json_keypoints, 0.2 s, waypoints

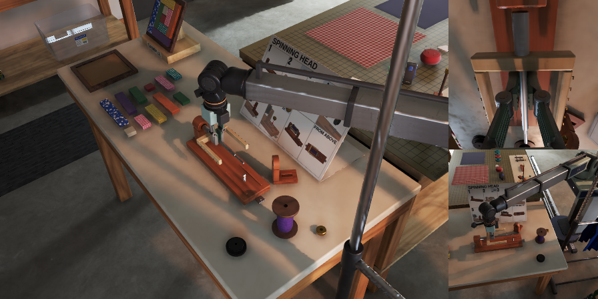R 868 521 103, 3 3 -100, 1 -100 -3, 8. Camera 8 1016 1011, 62 -37 -70, -57 -82 -7
{"arm": {"points": [865.1, 517.8, 222.9, 867.9, 535.3, 103.3, 868.3, 507.0, 102.5]}}

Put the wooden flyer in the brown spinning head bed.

{"arm": {"points": [866.0, 516.6, 222.8, 868.7, 530.3, 103.2, 868.9, 510.3, 102.6]}}
